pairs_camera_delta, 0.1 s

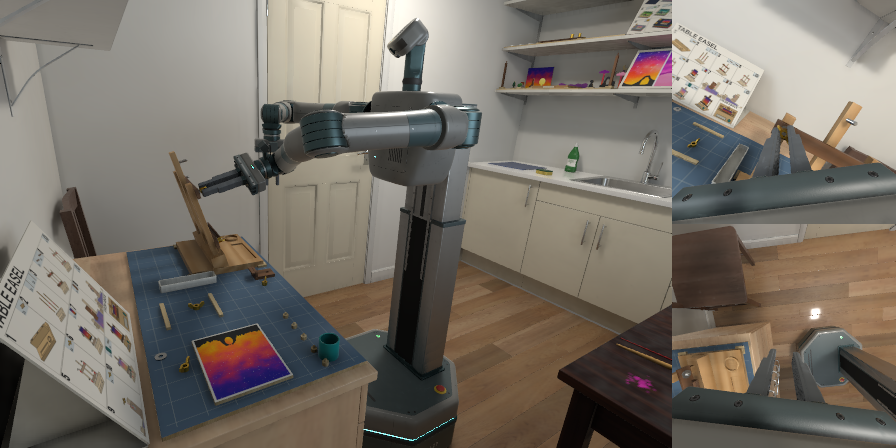R -253 -167 1473, -5 95 31, 96 -4 29, 30. L -381 -101 1080, -83 38 -40, -53 -75 39, 14. Base. Camera 1324, 5 -95 -31

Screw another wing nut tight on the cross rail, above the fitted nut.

R: position x=+0 y=+0 z=+0 | L: position x=+0 y=+0 z=+2 rotation rx=-32.8 ry=+15.0 rz=-15.9 grip=-14 | base forward=+0 left=+0 turn_left=+0.0
